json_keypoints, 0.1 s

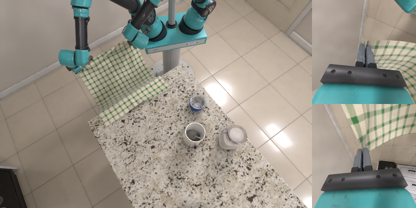R 337 -679 72, -30 -12 -95, 87 37 -32, 3. L 187 -317 67, -69 -28 -67, 61 27 -74, 3. Camera 1076 -259 1072, -37 2 -93, 18 98 -6
{"right": {"points": [372.9, -665.1, 186.0, 327.4, -683.6, 76.0, 347.4, -675.2, 68.7]}, "left": {"points": [269.5, -283.4, 147.5, 193.7, -314.0, 58.9, 179.9, -320.1, 75.8]}}

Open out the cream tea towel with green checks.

{"right": {"points": [372.8, -665.2, 186.1, 326.7, -683.9, 76.3, 347.7, -675.1, 68.6]}, "left": {"points": [269.6, -283.4, 147.5, 192.9, -314.3, 59.9, 180.7, -319.7, 74.8]}}
